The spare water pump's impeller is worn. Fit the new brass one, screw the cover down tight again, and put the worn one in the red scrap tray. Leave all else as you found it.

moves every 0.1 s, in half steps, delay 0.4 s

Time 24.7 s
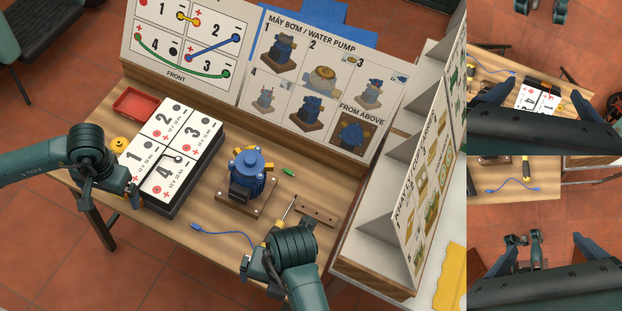C559 R528712306500600500595500468110e542666232 L441723358500600500405500532110e372692342

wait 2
R503500497500502500500
R506498493502504501500
R511496490502506501500
R514496485502508501500e501502480
R518496480501510502500
R521494477503510503500e502508468
R524496473505512503500
R525496469505514503500e505512458
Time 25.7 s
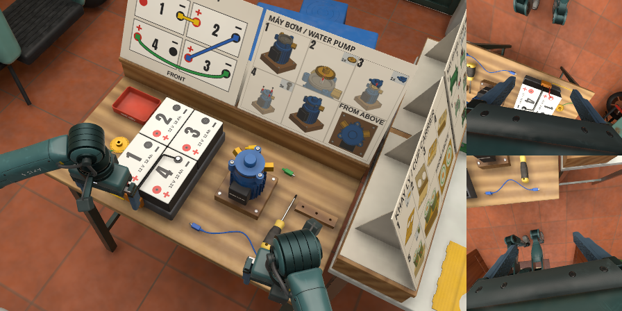C559 R529711304500600501594501465110e543667231 L441723358500600500405500532110e372692342

R526498465505516505500
R524500463505518505500e506520454
R524504463506518508500e507524452
R522506463506516510500
R520510462505516512500e510536455
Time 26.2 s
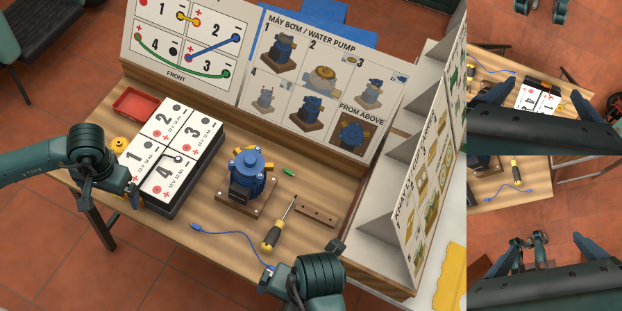C559 R535710297497600506589505455110e544670222 L441723358500600500405500532110e372693342

R516516463505516512500e508540455
R511518466507514514500e509544457
R506522470506512516500
R500524475506510516500
R494526482504508518500
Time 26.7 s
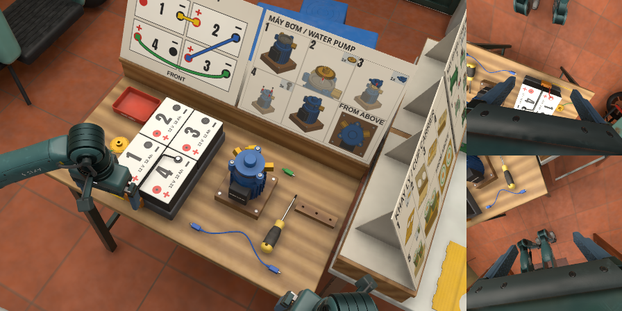C559 R542713286488598513579517441110e547680207 L441723358500600500405500532110e372693342

R487526486504506518500
R481528493504502518500e515558491
R475526500504498516500e518562501
R470526504504496516500e520560511
R463522509502492515500e520554518
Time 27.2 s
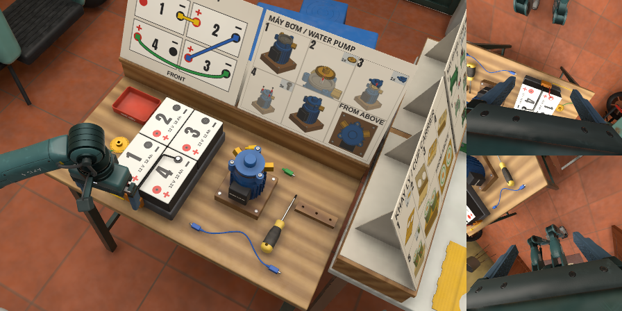C559 R541718280476595519570531436110e550692200 L441723358500600500405500532110e372692342

R458520511501490513500e521550528
R457516515500488508500e519544536
R452512516500486506500
R450508516499484504500
R450504516500482500500e517522552
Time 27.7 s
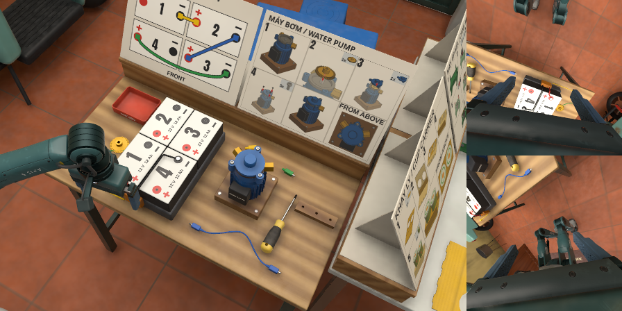C559 R533725281461590522567543439110e555707201 L441723358500600500405500532110e372692342

R450502516499482498500e513510551 Le498494499
R451500512497484495500e511498551 Le499496498
R447498511496482491500
R446496510495480486500e508484564
R455496507496484484500e505474551
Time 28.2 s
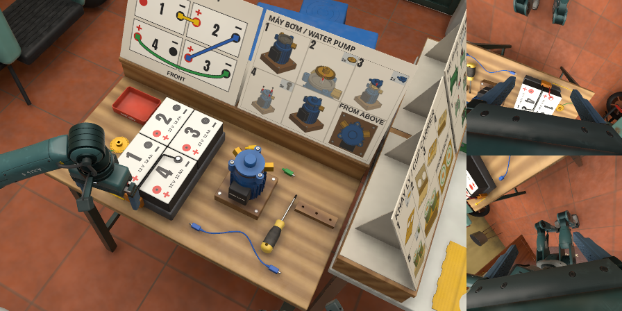C559 R520728285456589515574545450110e560717215 L441723358500600500405500532110e372692342

R465498501498486485500e502470540 Le501506502
R471498499498488483500e498470537
R473498499497490481500e499468535
R478498498497492481500e496464532
R482498497498492483500
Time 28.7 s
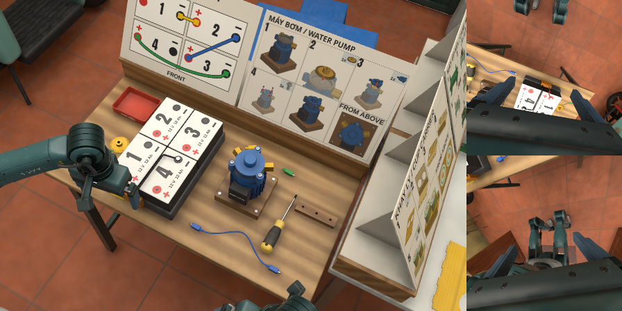C559 R508727287465594506585534460110e562712229 L441723358500600500405500532110e372692342

R486498496498494483500e492466521
R489498495498496483500
R491498494498498483500e491464512
R495500495498498483500
R497498497500498485500e492470508
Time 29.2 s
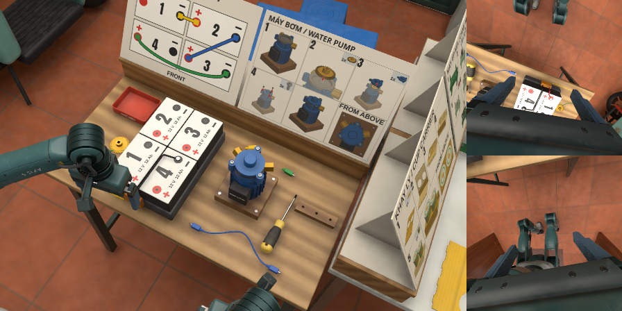C559 R503727287480598502592520466110e561706236 L441723358500600500405500532110e372693342

R497498497501498490500
R499498496500500492500e493480502
R499500496500500492500
R499500498500500494500
R500500500
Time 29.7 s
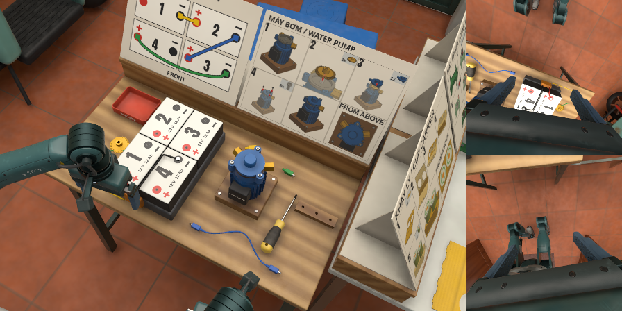C559 R501726286495600501595505468110e559697240 L441723358500600500405500532110e372693342

hold
hold
hold
R500496500e499492496 L500496500
R500484500e499480496 L500484500e500486500
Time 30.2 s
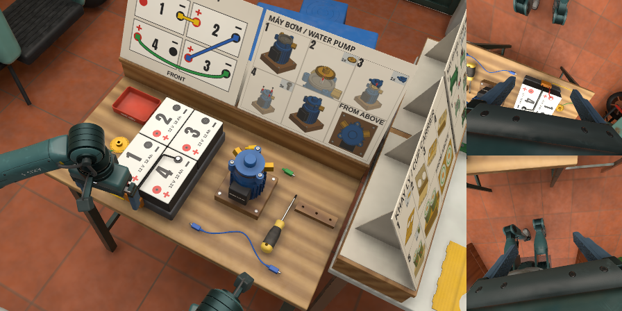C559 R501726285500600500595500468110e558694241 L441723358500600500405500532110e372692342

R500468500e499468498 L500468500e500470500
R500456500e499458502 L500456500e501458498
R500448500e498452501 L500446500e502452499
R500448500e498452501 L500448500e502452499
R500456500e500458500 L501458498e500458500
R500460500e500460500 L500460500e500458500
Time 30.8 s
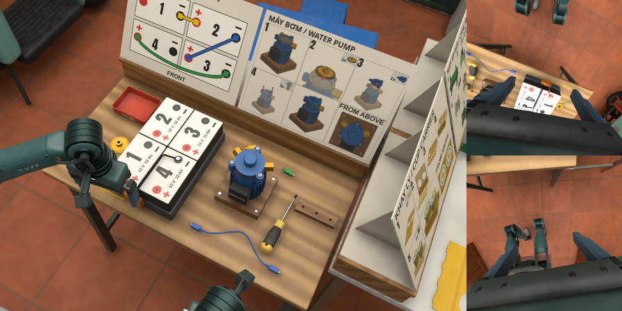C559 R501721285500600500595500468110e557690240 L441718358500600500405500532110e372689342

R500460500e500460500 L500458500e500458500
R500460500e500460500 L500460500e500460500
R500462500e500460500 L500462500e500460500
R500468500e502462499 L500470500e498464501
R500482500e502474499 L500482500e497476503
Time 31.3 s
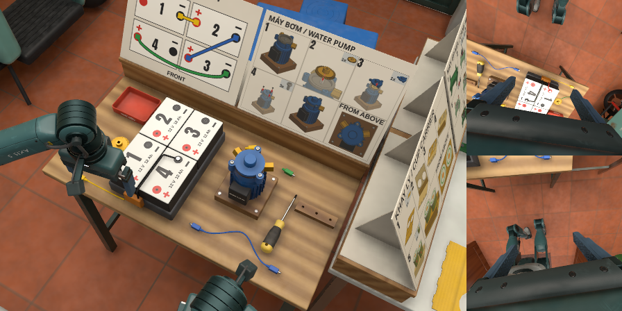C559 R501708285500600500595500468110e557676240 L441704358500600500405500532110e372675341

hold
hold
R500500500
hold
hold
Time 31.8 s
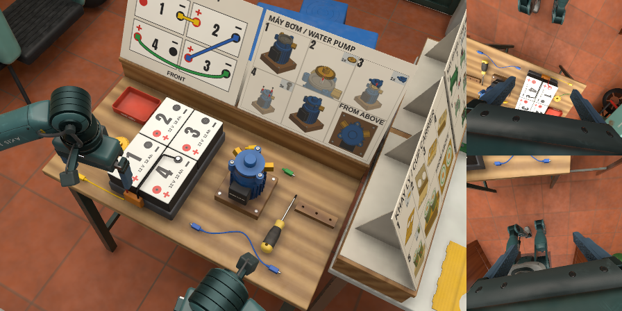C559 R501701285500600500595500468110e557668240 L441698358500600500405500532110e372668342

B504499499
B513498495
B526497491
B539495487
B549493484
B556492481
